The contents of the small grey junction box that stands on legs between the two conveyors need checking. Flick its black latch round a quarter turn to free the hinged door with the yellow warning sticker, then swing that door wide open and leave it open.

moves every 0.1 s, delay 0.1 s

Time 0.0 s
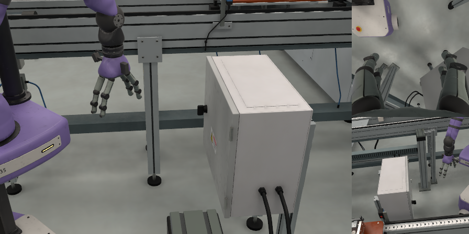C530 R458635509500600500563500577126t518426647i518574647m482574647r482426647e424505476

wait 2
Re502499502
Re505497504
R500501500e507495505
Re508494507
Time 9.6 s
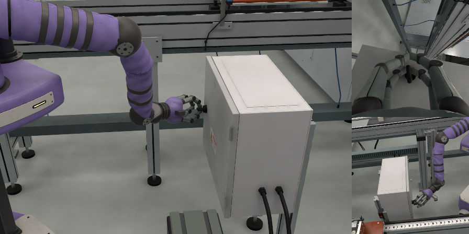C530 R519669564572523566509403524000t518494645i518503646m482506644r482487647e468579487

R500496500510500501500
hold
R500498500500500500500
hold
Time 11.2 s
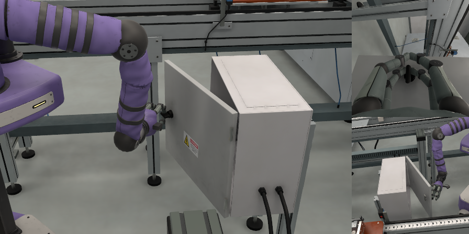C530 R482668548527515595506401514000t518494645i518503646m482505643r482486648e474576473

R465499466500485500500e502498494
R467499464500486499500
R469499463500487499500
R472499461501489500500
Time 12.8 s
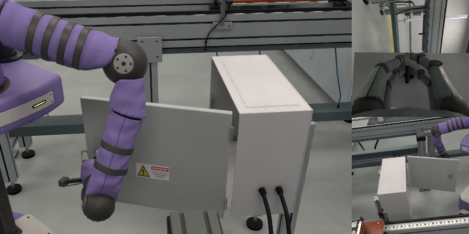C530 R441667479473515595498401515000t518494645i518503646m482504643r482485648e475581447

R501500453e493501456
R502501458
R502501467500500499500e493502472
R502500477e494499476
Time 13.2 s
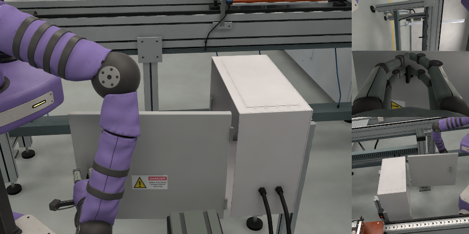C530 R441667457470515594498401515000t518494645i518503646m482504643r482485648e471581427

R501500484e495498481
R500500493500500500500e497499490
R499500498
hold
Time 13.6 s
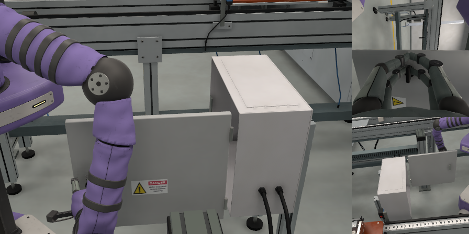C530 R441668451470515594497401515000t518494645i518503646m482504643r482485648e469581423

hold
Rt500522487i500467477m500474484r500538476
Rt500508494i500483488m500488493r500524487
R499499500t500481501i500517500m500518503r500493498
R499499499t500463502i500535502m500539504r500470499
R500499497i500543502m500544503r500465498
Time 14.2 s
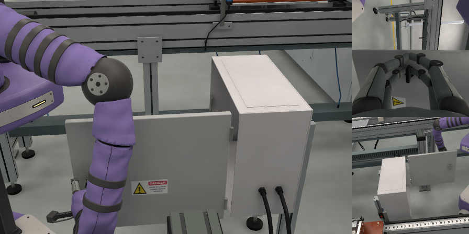C530 R441668450470515594497401515000t518490645i518503644m482506643r482485647e469581422

R502499495t500474500i500534501m500532501r500470499
R505497489499500499500m500514499r500487499
R507493482497500499500t500500499i500503499m500499499r500501500
R507485478492500498500t500498500i500504500m500502500r500499501
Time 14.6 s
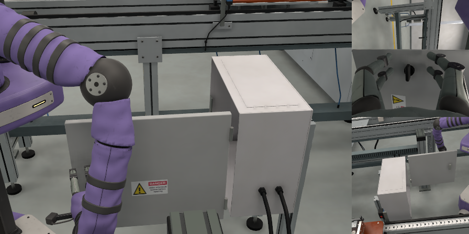C530 R442667447470516594496401515075t518454647i518545647m482547647r482452646e469580421

R507477478488500496500t500493500i500509500m500507500r500494501
R506469482485500494500t500491500r500492500
R505464487485500495500m500506500
R504466493487500496500
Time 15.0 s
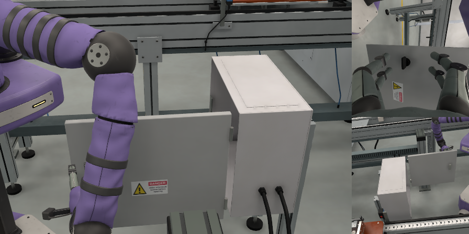C530 R445658438471533590491406532088t518448647i518552647m482552647r482448647e472564421

R502473497490499497500e504462518
R501484499495499498500e503480515
Re501494505
R500500500500500500500
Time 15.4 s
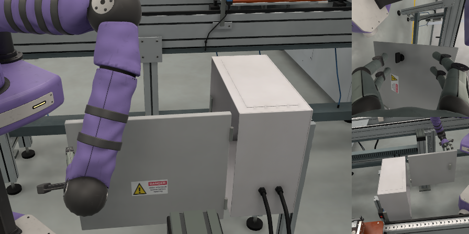C530 R446646436473548584487412546092t518446647i518554647m482554647r482446646e475547428

hold
hold
hold
hold
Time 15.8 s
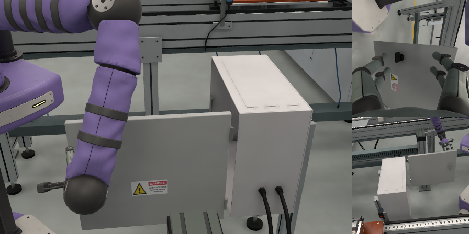C530 R446647436473548584487412546092t518446647i518554647m482554647r482446646e475546428

hold
hold
hold
hold
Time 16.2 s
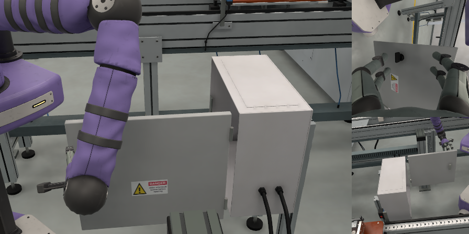C530 R446647436473548584487412546092t518446647i518554647m482554647r482446646e475547428

hold
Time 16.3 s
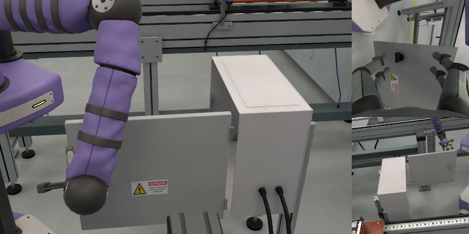C530 R446647436473548584487412546092t518446647i518554647m482554647r482446646e475547428

hold
hold
hold
hold
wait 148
done
